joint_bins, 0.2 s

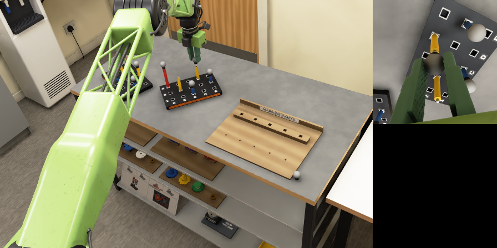R joints -15 74 48 0 59 25, 1114 274 116, -1 0 -100, -18 -98 0, 22. Torso joints 816. Base. Camera -50 -443 1034, 60 43 -68, 45 -88 -15

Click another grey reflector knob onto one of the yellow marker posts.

128 128 131 127 124 129 3 128 128 128 128
